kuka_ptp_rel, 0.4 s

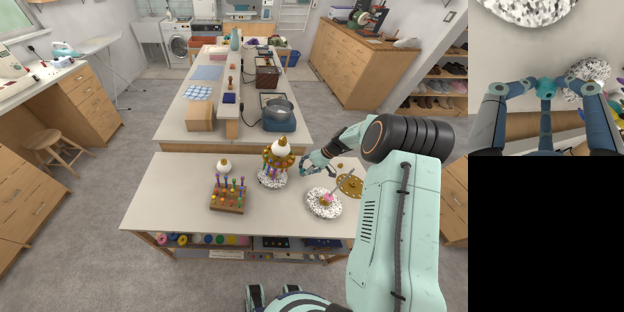R joints 23 49 79 29 53 -123, 545 -149 65, 6 34 -94, 14 93 34, 35, tips 0 -26 146, 23 12 146, -22 12 146. Torso joints 274. Base. Camera 51 210 742, 66 0 -75, 0 -100 0

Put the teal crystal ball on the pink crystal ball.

PTP_REL {A1 0.88, A2 -8.66, A3 0.64, A4 -2.65, A5 7.56, A6 3.84}
GRIP(20.3)
